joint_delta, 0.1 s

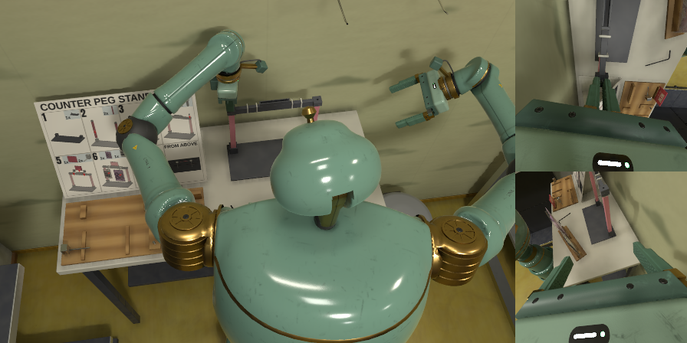R joints 77 50 -70 70 -78 94 70, 544 -237 230, -5 82 -57, 100 5 0, 110. L joints 79 36 -61 91 130 -140 -165, 520 214 230, 0 1 -100, -100 -3 0, 7. Torso joints 357. Base. Camera -277 90 1232, 51 3 -86, 6 -100 0

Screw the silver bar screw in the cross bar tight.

L499497502499502495484493 B500500500
